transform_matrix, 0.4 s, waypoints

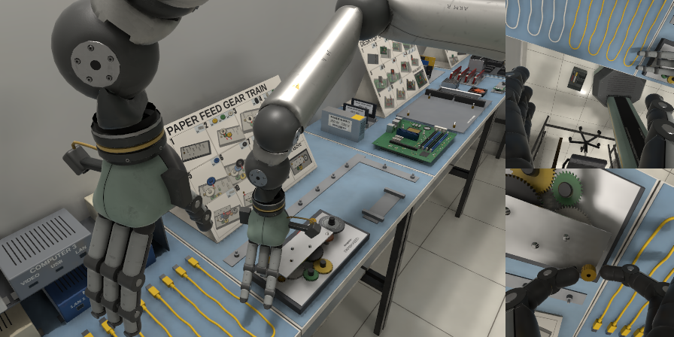R 481 80 855, -1 0 -100, -20 98 0, 21, tips 0 -20 129, 23 103 129, 0 18 131, -23 101 131. L 474 341 1120, 0 0 -100, 0 -100 0, 126, tips 0 76 145, 23 -74 147, 0 -74 147, -23 -74 147. Base. Camera 233 533 1426, 44 -71 -55, -87 -49 -5
right matrix: -0.980 -0.198 -0.007 0.481 -0.198 0.980 0.003 0.080 0.006 0.004 -1.000 0.855; gripper: 0.021; thumb: 0.000 -0.020 0.129; index: 0.023 0.103 0.129; middle: 0.000 0.018 0.131; ring: -0.023 0.101 0.131
left matrix: 1.000 0.000 -0.002 0.474 0.000 -1.000 -0.002 0.341 -0.002 0.002 -1.000 1.120; gripper: 0.126; thumb: 0.000 0.076 0.145; index: 0.023 -0.074 0.147; middle: 0.000 -0.074 0.147; ring: -0.023 -0.074 0.147
base: 0.000 0.000 0.000

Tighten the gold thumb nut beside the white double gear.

right matrix: -0.549 -0.836 -0.003 0.480 -0.836 0.549 0.001 0.080 0.001 0.003 -1.000 0.855; index: 0.023 0.102 0.129; ring: -0.023 0.103 0.129
left matrix: 1.000 0.000 -0.002 0.474 0.000 -1.000 -0.001 0.341 -0.002 0.001 -1.000 1.120
